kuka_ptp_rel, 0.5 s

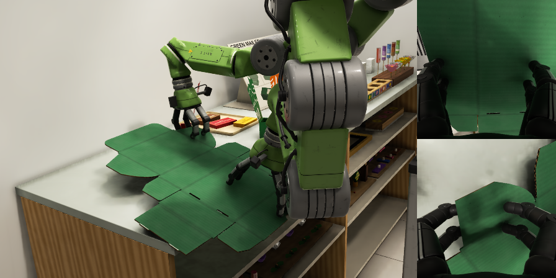R joints -6 41 26 30 131 134 -24, 624 -140 869, -16 0 -99, -93 34 15, 47, tips 18 -31 130, 18 31 131, -18 31 130, -18 -31 131. L joints -54 -36 40 106 122 120 9, 313 -2 811, 34 0 -94, 94 0 34, 126, tips 18 74 146, 18 -74 147, -18 -74 147, -18 74 147. Torso joints 694. Base. Camera -247 878 1297, 59 -74 -31, -79 -61 -7

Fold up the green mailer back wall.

R: PTP_REL {A1 -0.07, A2 -10.32, A3 11.44, A4 4.89, A5 -4.08, A6 5.13, A7 -5.78}
R: GRIP(46.2)
L: PTP_REL {A1 11.70, A2 6.43, A3 9.52, A4 -15.71, A5 0.96, A6 19.93, A7 -21.53}
L: SET_middle({middle_x 0.0, middle_y 0.1, middle_z -1.1})
